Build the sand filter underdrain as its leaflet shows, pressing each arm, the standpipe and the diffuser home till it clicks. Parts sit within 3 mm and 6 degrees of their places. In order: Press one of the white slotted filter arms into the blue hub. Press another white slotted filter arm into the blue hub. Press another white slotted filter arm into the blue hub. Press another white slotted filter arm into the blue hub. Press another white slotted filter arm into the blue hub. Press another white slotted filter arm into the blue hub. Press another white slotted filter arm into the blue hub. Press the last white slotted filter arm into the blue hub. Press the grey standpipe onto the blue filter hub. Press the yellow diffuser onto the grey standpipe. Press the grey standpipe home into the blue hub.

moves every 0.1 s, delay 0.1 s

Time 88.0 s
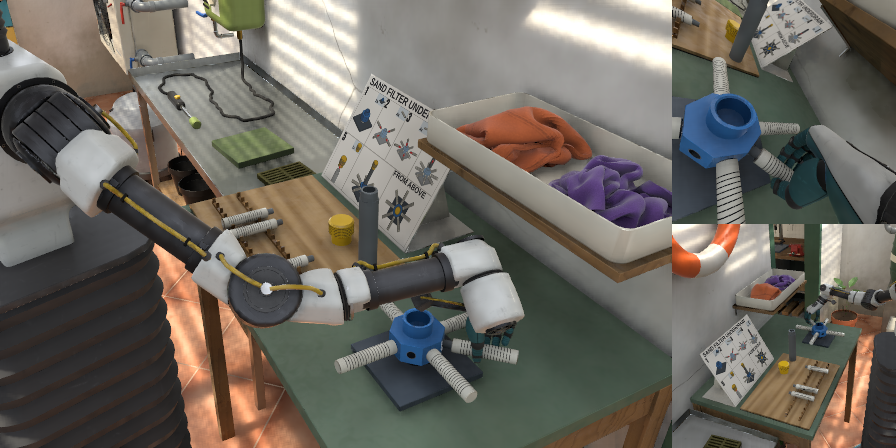C532 R559691459505600506526493596018t516530624i521563625m504563625r488562621l473560609e474634426

R494498502
R494498501
hold
hold
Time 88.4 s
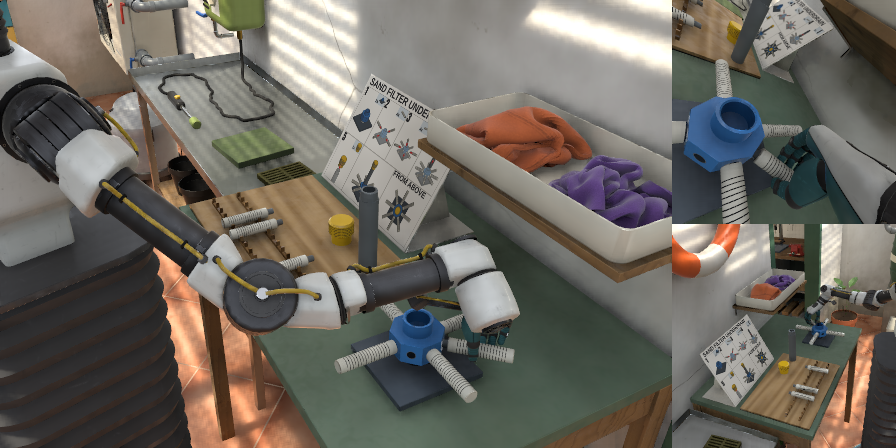C532 R557691459505600506526493596018t516530624i521563625m504563625r488562621l473560609e472635424

hold
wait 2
R496498501
R493498503500501500500
R490498503
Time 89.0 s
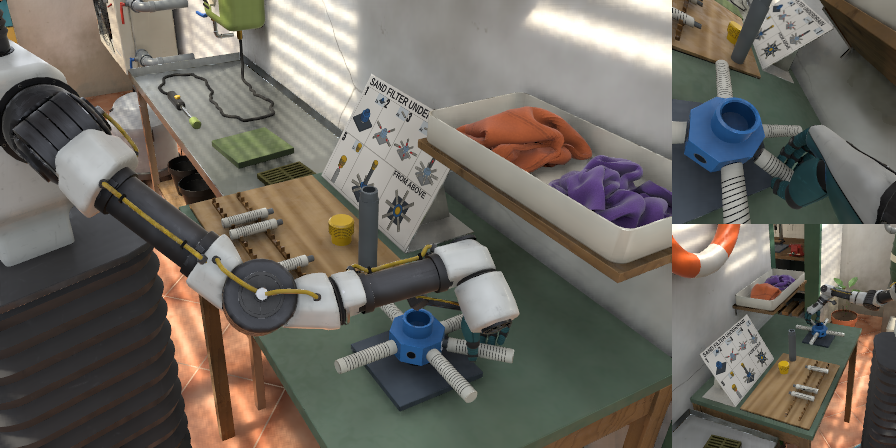C532 R557691460505600506526493596018t516530624i521563625m504563625r488562620l473560609e472635423

R490498502
hold
hold
R499497500
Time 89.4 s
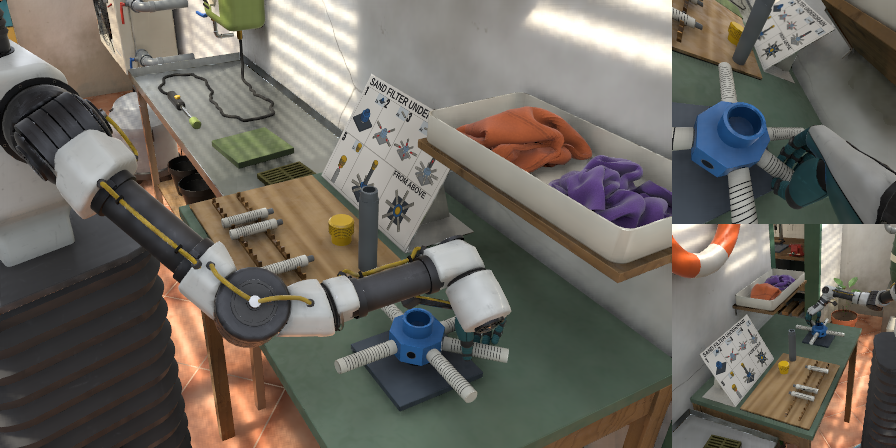C532 R555691460505600506527493596018t515530624i521563625m504563625r488563621l473560609e470636420

R502496498
hold
hold
hold
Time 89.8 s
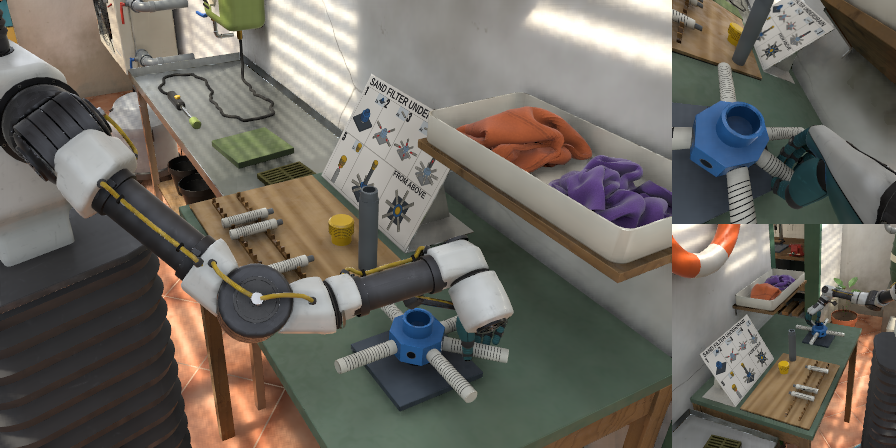C532 R555691460504600506526493596018t516530624i522563625m504563625r488563621l473560609e471636421

R501497499500500500500
hold
hold
Rt500516495i499491497m501496499r500499500
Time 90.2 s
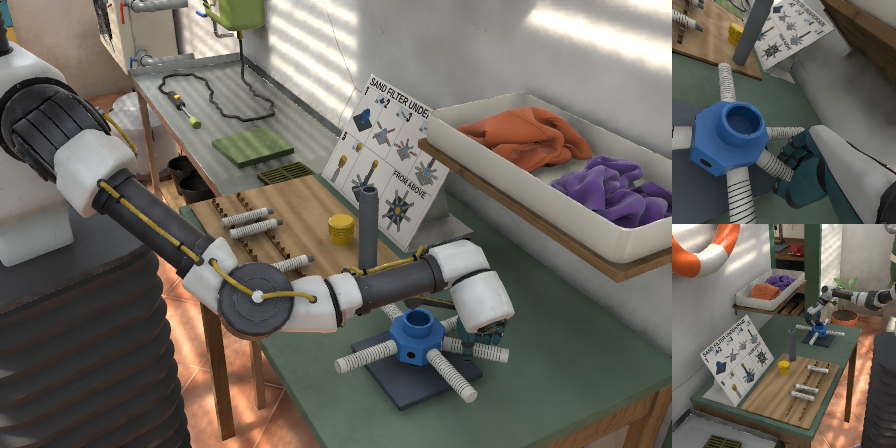C532 R555692460504600506526493596018t516530624i522563625m504563625r488563621l473560609e471635422

Rt500505499i500497499m500499500
Rt500499500i500501500m500501500r500501500l500501500
Rt500497500i500503500m499503500r500503500l500504500
R500497499t499495500i500505500m500505500r500505500l500506500
Rt499492500i500508500m500508500r500509500l500509500
Rt499494500r500507500l500510500
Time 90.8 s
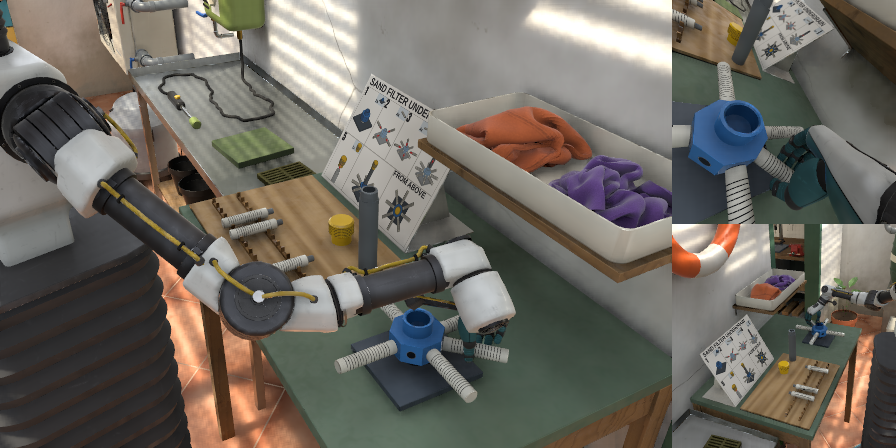C532 R556691460504600506526493596025t517527624i522567625m504567625r488566621l473564609e471635422

Ri499503500m500503500l500509500
Rr500501501l500505500
hold
R498496500
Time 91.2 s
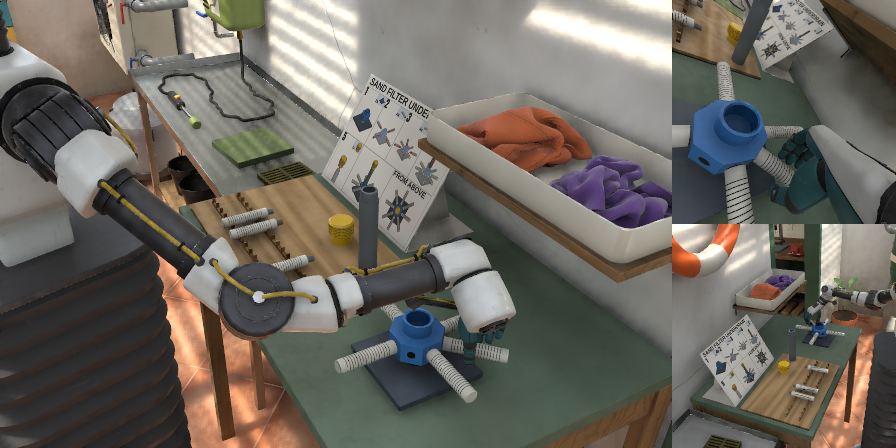C532 R556691460504600506526493596036t516521624i521572625m504572626r488573621l473575609e471635422

R498484499500502500500
R498471499500504500500
R496468501500509500500
R494475506500514500500
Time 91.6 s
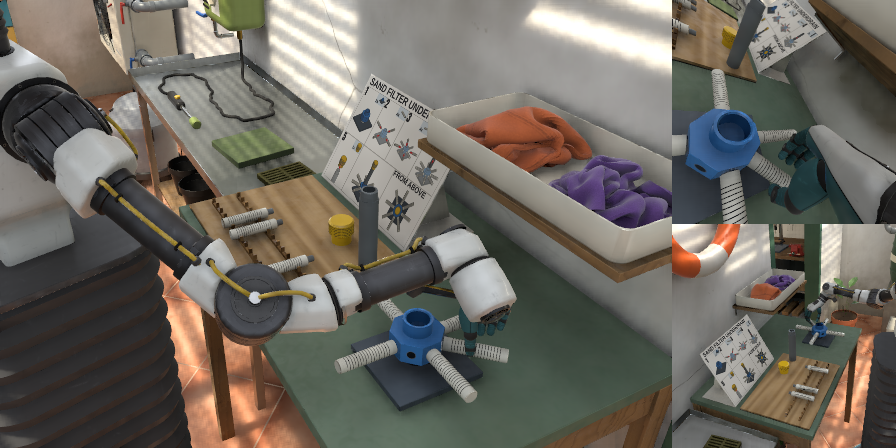C532 R556684459504600506530493595036t516521624i521572625m504572625r488573622l473575609e470634418

R492481510500516500500
R491482514500516500500
R490484515500516500500
R490486516501516500500
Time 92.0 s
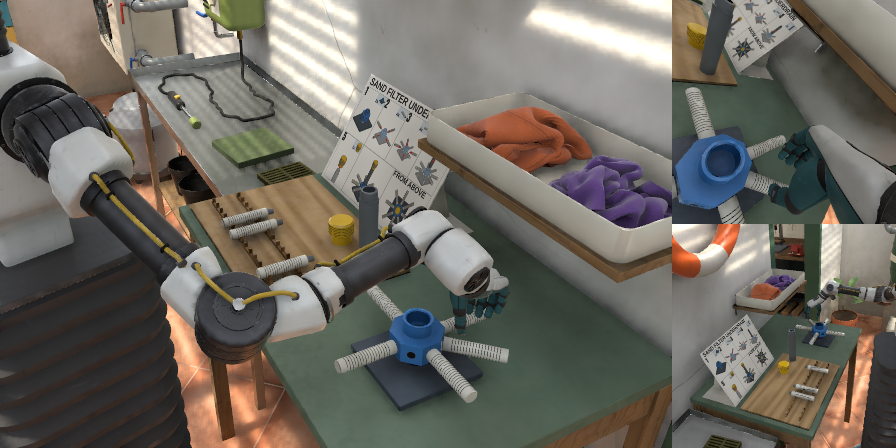C532 R553677463506600504550493586036t516521624i521572625m504572625r488573622l473575609e466631409

R490487516501516500500
R489487518501516501500
R487488520500518501500
R486488523500520500500
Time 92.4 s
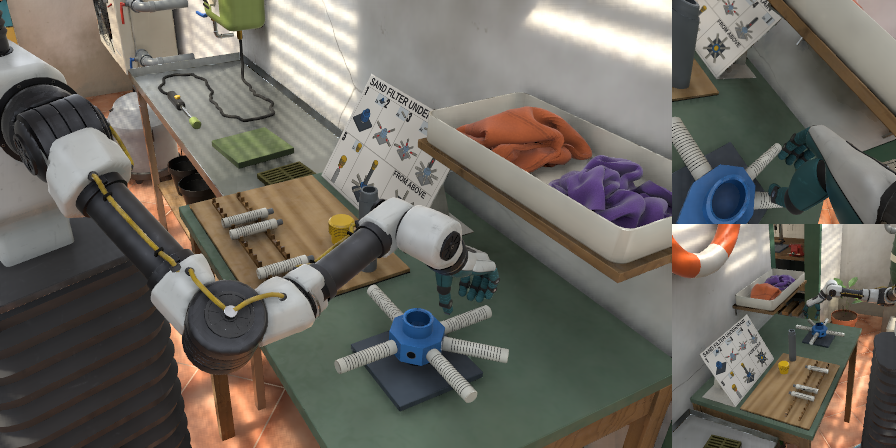C532 R549672470506600504568493573036t516521624i521572625m504572625r488573622l473575609e463633406

R485489525500522500500
R484490526500523500500
R484493527500523500500
R484496526500523500500
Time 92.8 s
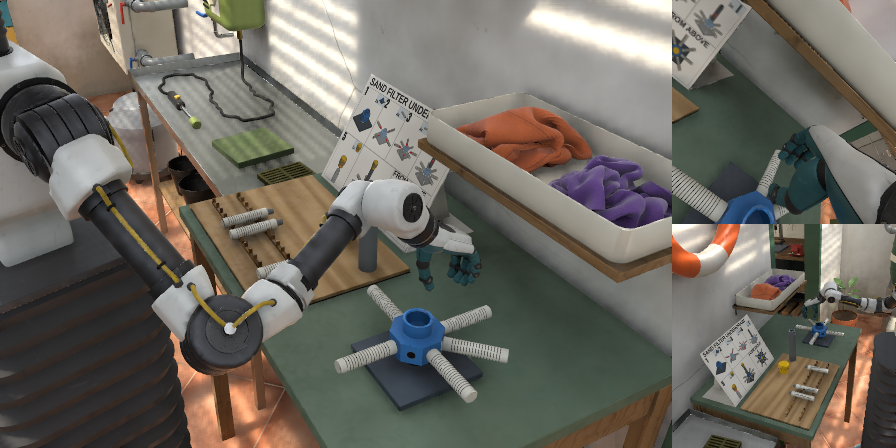C532 R543668480507600502587493548036t516521624i521572625m504572625r488573622l473575609e460644416

R484498525500522500500
R484499525500522500500
R484501525500523500500
R483503525500523501500
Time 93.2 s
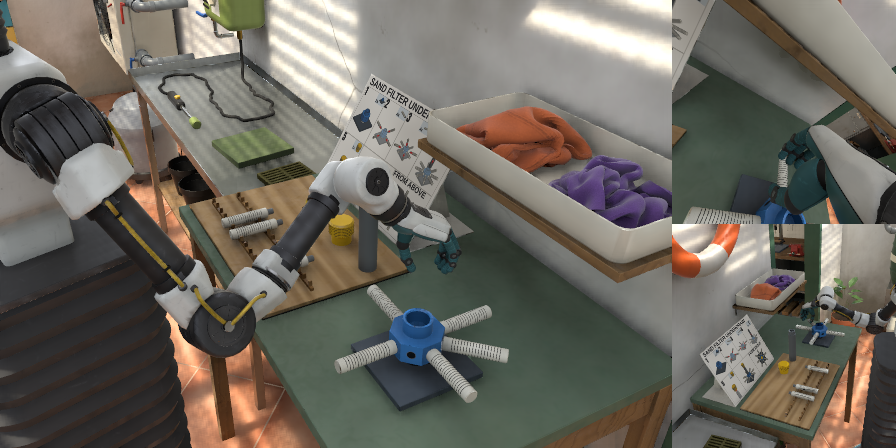C532 R537668490508600501598492518036t516521624i521572625m504572625r488573622l473575609e453658440

R483507526500525501500
R483510527500526500500
R483514527499527500500
R484517525499527500500
